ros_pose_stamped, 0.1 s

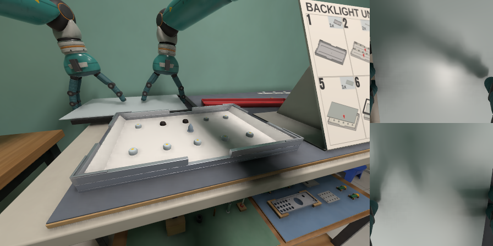R 665 -61 857, -1 13 -99, -1 -99 -13, 126, tips 0 -75 145, 12 74 146, -12 74 147. L 666 161 858, 1 -14 -99, 0 -99 14, 126, tips 0 75 145, 12 -73 147, -12 -74 147. Base. Head -14 26. Camera 190 -23 978, 87 -22 -44, -25 -97 0
right_pose: {position: {x: 0.6646, y: -0.0615, z: 0.8567}, orientation: {x: -0.998, y: 0.004, z: 0.003, w: 0.064}}
right_gripper: {position: 0.1261}
right_thumb: {thumb_x: 0.0000, thumb_y: -0.0753, thumb_z: 0.1455}
right_index: {index_x: 0.0115, index_y: 0.0738, index_z: 0.1463}
right_middle: {middle_x: -0.0115, middle_y: 0.0739, middle_z: 0.1466}
left_pose: {position: {x: 0.6659, y: 0.1606, z: 0.8578}, orientation: {x: 0.997, y: 0.002, z: 0.007, w: 0.072}}
left_gripper: {position: 0.1261}
left_thumb: {thumb_x: 0.0000, thumb_y: 0.0751, thumb_z: 0.1455}
left_index: {index_x: 0.0115, index_y: -0.0734, index_z: 0.1469}
left_middle: {middle_x: -0.0115, middle_y: -0.0736, middle_z: 0.1471}
base: {forward: 0.0000, left: 0.0000, turn_left: 0.000}
head: {pan: -0.249, tilt: 0.452}

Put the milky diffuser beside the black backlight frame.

right_pose: {position: {x: 0.6635, y: -0.0583, z: 0.8563}, orientation: {x: -0.998, y: 0.003, z: 0.002, w: 0.066}}
right_gripper: {position: 0.1170}
right_thumb: {thumb_x: 0.0000, thumb_y: -0.0755, thumb_z: 0.1454}
right_index: {index_x: 0.0115, index_y: 0.0676, index_z: 0.1490}
right_middle: {middle_x: -0.0115, middle_y: 0.0676, middle_z: 0.1489}
left_pose: {position: {x: 0.6654, y: 0.1576, z: 0.8571}, orientation: {x: 0.997, y: 0.001, z: 0.007, w: 0.074}}
left_gripper: {position: 0.1163}
left_index: {index_x: 0.0115, index_y: -0.0676, index_z: 0.1484}
left_middle: {middle_x: -0.0115, middle_y: -0.0657, middle_z: 0.1494}
